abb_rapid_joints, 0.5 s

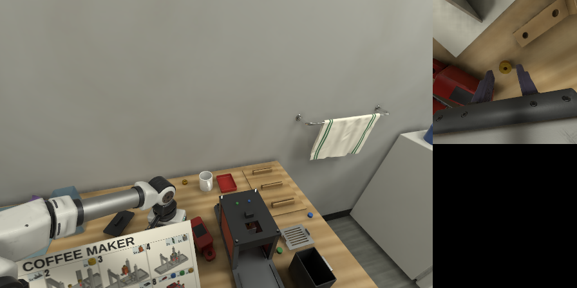R joints -61 103 112 119 89 64 -32, 654 45 40, 0 0 -100, 39 92 0, 41. Torso joints 669. Base. Camera 256 -20 679, 80 -19 -57, -23 -97 0
MoveAbsJ [-60.9,103.2,112.3,119.2,88.7,64.1,-32.3], vmax, fine, tool0;
g_MoveTo 41.4;
Set_torso [669.5];
Set_base [0.0,0.0,0.0];

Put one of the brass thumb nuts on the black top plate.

MoveAbsJ [-59.9,100.9,115.2,118.0,91.8,62.5,-33.0], vmax, fine, tool0;
g_MoveTo 1.4;
Set_base [0.1,0.0,0.0];
